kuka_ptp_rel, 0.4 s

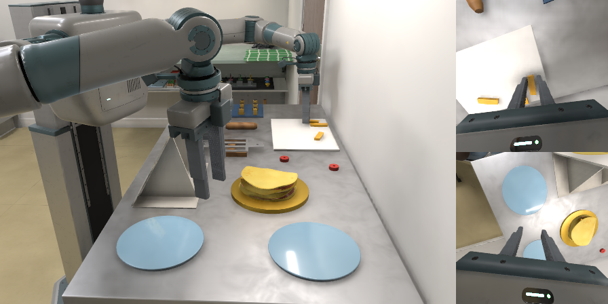R joints 97 53 -85 101 -80 95 -132, 600 -312 150, 0 11 -99, 0 99 11, 50. L joints 87 69 -90 108 -95 85 -127, 552 449 24, 5 1 -100, -24 97 0, 27. Torso joints 655. Camera 913 -831 478, -43 81 -41, 89 46 -2

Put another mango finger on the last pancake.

L: PTP_REL {A1 -0.04, A2 -0.15, A3 0.03, A4 0.09, A5 -0.03, A6 0.02, A7 0.24}
